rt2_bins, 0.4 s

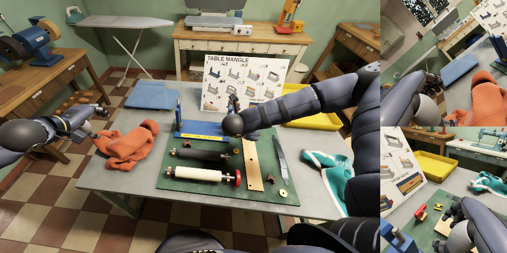R 503 -318 98, 49 -6 -87, -13 -99 -1, 25, tips 15 19 124, 15 75 125, 6 44 74, -10 40 66, -22 39 59. L 536 235 208, 32 -11 -94, -89 31 -34, 66, tips 15 -6 125, 21 -87 125, 4 -87 125, -12 -88 122, -27 -88 109. Base. Camera 127 -13 613, 64 -12 -76, -18 -98 0

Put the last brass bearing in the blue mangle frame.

0 142 63 105 130 143 140 190 128 128 128 128 128 128 128 128 128 128 128 128 128 128 128 128 128 128 128 128 128 79 128 128 128 128 128 128 128 128 128 128 128 128 128 128 128 128 128 128
